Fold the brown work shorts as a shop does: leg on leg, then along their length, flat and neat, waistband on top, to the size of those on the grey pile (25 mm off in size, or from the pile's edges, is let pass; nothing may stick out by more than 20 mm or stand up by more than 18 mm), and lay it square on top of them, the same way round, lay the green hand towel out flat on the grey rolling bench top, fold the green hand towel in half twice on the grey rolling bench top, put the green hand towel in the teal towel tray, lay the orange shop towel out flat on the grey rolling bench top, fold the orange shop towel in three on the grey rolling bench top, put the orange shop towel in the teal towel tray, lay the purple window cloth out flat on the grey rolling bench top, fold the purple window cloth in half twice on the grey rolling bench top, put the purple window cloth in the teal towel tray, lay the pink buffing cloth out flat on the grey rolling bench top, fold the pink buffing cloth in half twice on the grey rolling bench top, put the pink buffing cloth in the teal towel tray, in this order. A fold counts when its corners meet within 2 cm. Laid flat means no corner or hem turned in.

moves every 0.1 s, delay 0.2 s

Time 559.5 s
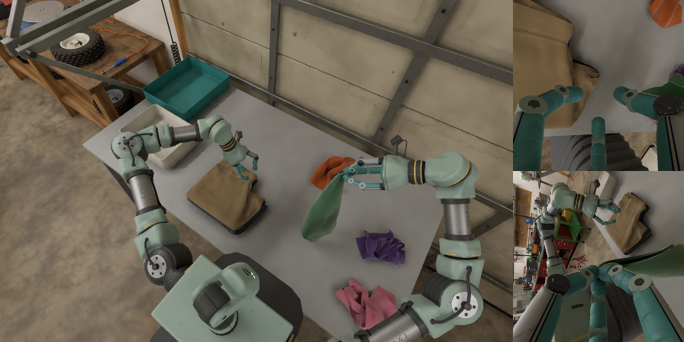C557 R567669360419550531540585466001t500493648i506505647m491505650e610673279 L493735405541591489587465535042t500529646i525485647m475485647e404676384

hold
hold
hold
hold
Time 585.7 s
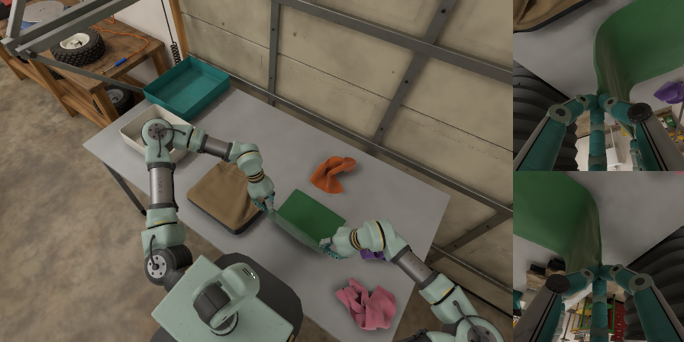C557 R561738330462591518442492419001t500493648i507505647m492506649e619683259 L512740367529591470558508581001t500508649i506495649m493494649e427667388

R499499499
hold
hold
hold
hold
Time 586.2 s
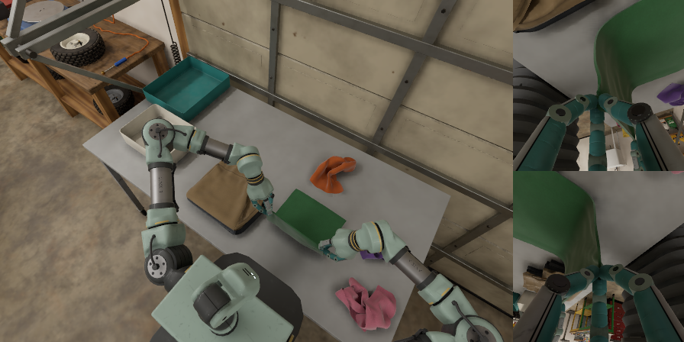C557 R560739330462591517442491419001t500493648i507505647m492506649e619683260 L512741366528591470558508581000t500508649i506495649m493494649e428667389

hold
R498499497 L498499496499500501500
R496499494499500500500 L496499493
R494499491497500501500 L493499489498500502500
R492498488496500501500 L490499487498500503500
R490498486496500502500 L489499485496500504500
R489498485495500502500 L488499484496500504500e502497499
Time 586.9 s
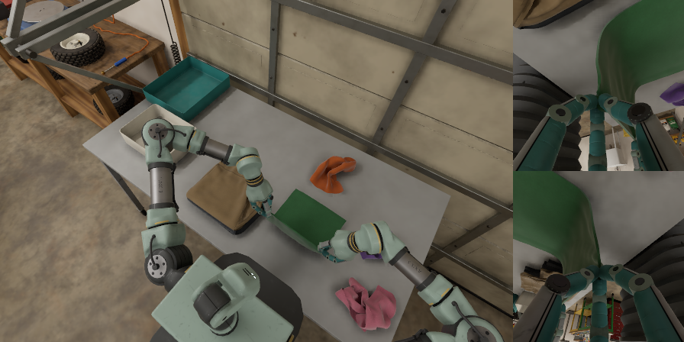C557 R559739328461591515442488419001t500493648i507505647m492506649e619683259 L510741363526591468558511581000t500508649i506495649m493494649e427667388

R488499484495500502500 L488500483496500504500
R488498485495500502500 L488500482496501505500
R488498485495500502500 L489500483496501504500
R489499487495500502500e499498502 L489499484497501504500i485510490
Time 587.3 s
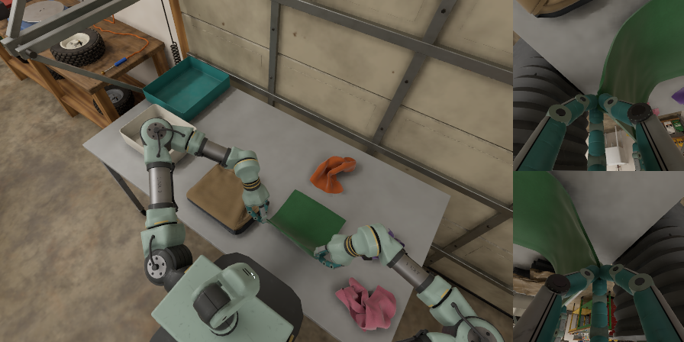C557 R555738322459591509442482420001t500493648i507505647m492506649e619683259 L506741357522591464557518580000t500508649i506495649m495493649e427665388

R491500489496499502500 L490499488498500503500
R493500492 L492499490498500502500
R496499495499500501500 L495499494
hold
